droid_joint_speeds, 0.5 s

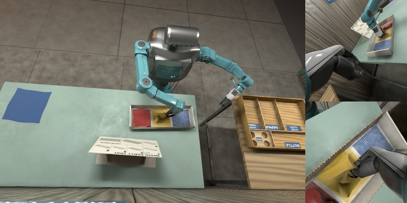R joints 102 0 -104 73 93 -79 -25, 494 -8 837, 9 -64 -77, -11 76 -64, 0, tips 14 37 125, 20 49 125, 4 48 126. L joints -2 64 41 116 103 -77 -28, 430 395 991, 20 -19 -96, -71 65 -28, 27, tips 15 -26 124, 21 -68 125, 4 -68 125. Torso joints 222. Base. Camera 960 -275 2076, -42 11 -90, 0 99 13

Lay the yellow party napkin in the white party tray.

[0.00, 0.00, 0.00, 0.00, 0.00, 0.00, 0.00, 0.80, -0.003, -0.055, 0.014, 0.003, 0.057, 0.009, -0.002, 0.047, 0.006, 0.00, 0.00, 0.00, 0.00, 0.00, 0.00, 0.00, 0.72, 0.000, 0.000, 0.000, 0.000, 0.000, 0.000, 0.000, 0.000, 0.000, 0.000, 0.000, 0.000, 0.000]
